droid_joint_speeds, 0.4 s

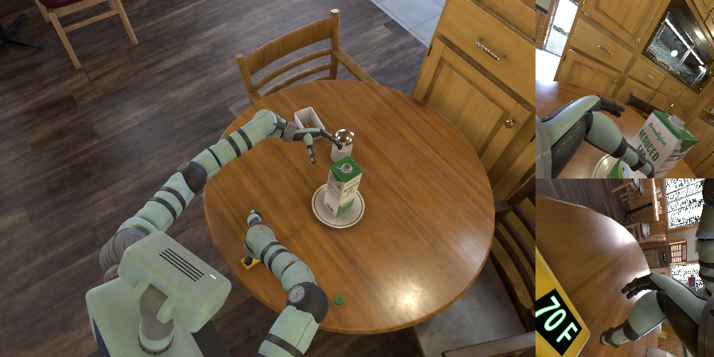R joints 118 5 -109 79 -141 32 -149, 497 230 30, 50 0 -87, 0 100 0, 66, tips 13 0 105, 20 78 106, 6 79 106. L joints 70 48 -23 43 143 -66 24, 742 261 196, 2 -97 -25, -100 -2 0, 81, tips 13 10 103, 18 -89 104, 4 -89 106. Torso joints 140. Camera 178 -302 1320, 28 44 -85, 84 -55 -1

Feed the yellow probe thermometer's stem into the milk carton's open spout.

[0.13, 0.26, 0.10, 0.62, -0.34, 0.34, 0.24, 0.18, 0.000, 0.000, 0.000, 0.000, 0.000, 0.000, 0.000, 0.000, 0.000, 0.00, 0.00, 0.00, 0.00, 0.00, 0.00, 0.00, 0.00, 0.000, 0.000, 0.000, 0.000, 0.000, 0.000, 0.000, 0.000, 0.000, 0.000]
